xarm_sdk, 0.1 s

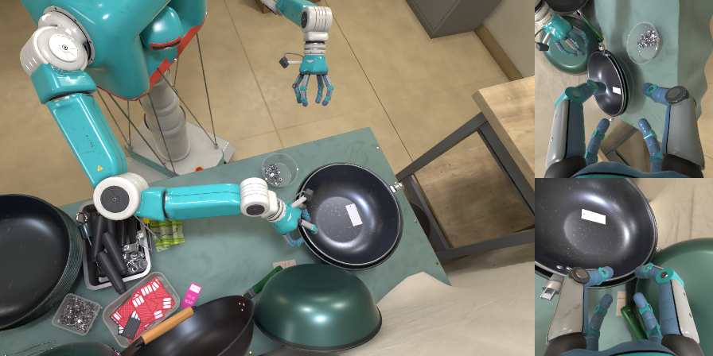R 685 -284 169, 71 15 -69, 11 -99 -10, 44, tips 0 -28 123, 29 0 123, 0 29 123, -33 0 123. L 545 58 246, 40 -63 -67, -85 2 -52, 66, tips 0 40 123, 40 0 123, 0 -40 123, -40 0 123. Camera 577 -544 987, -5 39 -92, 89 43 13
right.set_servo_cartesian([685.3, -284.2, 169.4, -171.3, -46.0, -0.2])
right.set_gripper_position(297)
right.move_thumb(0.0, -28.3, 122.8)
right.move_index(28.8, 0.0, 123.2)
right.move_middle(0.0, 29.2, 123.2)
right.move_ring(-32.6, 0.0, 123.1)
left.set_servo_cartesian([545.4, 58.3, 245.5, -142.0, -31.8, -113.6])
left.set_gripper_position(445)
left.move_thumb(0.0, 39.7, 122.9)
left.move_index(40.0, 0.0, 123.3)
left.move_middle(0.0, -39.7, 123.2)
left.move_ring(-39.6, 0.0, 123.1)

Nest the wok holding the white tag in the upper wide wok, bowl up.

right.set_servo_cartesian([652.2, -286.2, 200.7, -171.3, -45.7, -0.2])
right.set_gripper_position(289)
right.move_thumb(0.0, -28.4, 122.7)
right.move_index(27.8, 0.0, 123.2)
right.move_middle(0.0, 27.9, 123.0)
right.move_ring(-28.2, 0.0, 123.4)
left.set_servo_cartesian([545.9, 58.5, 245.2, -142.1, -31.7, -113.5])
left.move_thumb(0.0, 39.8, 122.8)
left.move_index(39.9, 0.0, 123.3)
left.move_middle(0.0, -39.6, 123.2)
left.move_ring(-40.1, 0.0, 122.8)
